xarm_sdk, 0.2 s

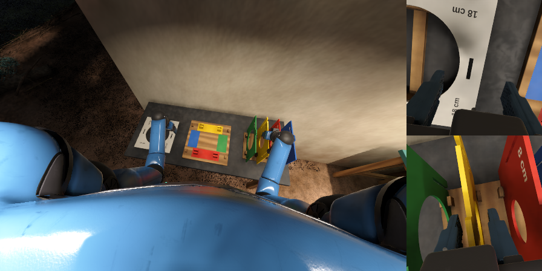R 540 -345 953, 53 -3 -85, -6 -100 0, 36. L 522 304 888, 17 -1 -99, -5 -100 0, 76. Base. Camera 94 8 1725, 45 6 -89, 13 -99 0
right.set_servo_cartesian([540.1, -345.2, 953.4, -179.9, -32.0, -3.2])
right.set_gripper_position(322)
left.set_servo_cartesian([521.6, 304.0, 888.1, -179.8, -9.9, -2.8])
left.set_gripper_position(687)
base.move(0.0, 0.0, 0.0)

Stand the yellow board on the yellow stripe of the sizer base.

right.set_servo_cartesian([542.0, -345.3, 951.0, -180.0, -32.1, -3.2])
left.set_servo_cartesian([521.2, 304.1, 888.2, -179.8, -9.9, -2.8])
base.move(-0.1, 0.1, 0.0)
